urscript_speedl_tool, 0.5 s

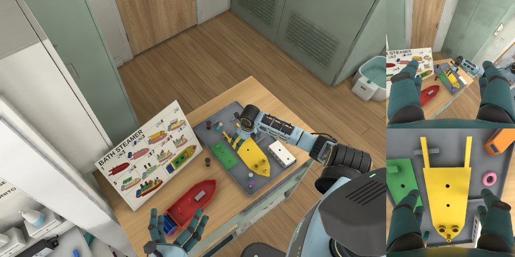R 174 1180 665, 2 100 7, 85 -5 52, 112, tips 18 -65 132, 19 63 132, -19 63 131, -19 -63 132. L -81 748 200, 20 18 96, 92 -38 -12, 112, tips 19 66 131, 19 -66 131, -19 -66 131, -19 66 131. Base. Camera 1241, -5 85 53, 100 6 0

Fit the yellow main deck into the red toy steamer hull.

speedl(in_tool([0.009, 0.000, 0.000, 0.00, 0.00, 0.00]), a=5) # right
rq_move(0) # right
set_thumb([0.000, 0.000, 0.000]) # right
set_index([0.000, 0.000, 0.000]) # right
set_middle([0.000, 0.000, 0.000]) # right
set_ring([0.000, 0.000, 0.000]) # right
speedl(in_tool([0.000, 0.000, 0.000, 0.00, 0.00, 0.00]), a=5) # left
rq_move(0) # left
set_thumb([0.000, 0.000, 0.000]) # left
set_index([0.000, 0.000, 0.000]) # left
set_middle([0.000, 0.000, 0.000]) # left
set_ring([0.000, 0.000, 0.000]) # left
set_base([0.000, 0.000, 0.000])
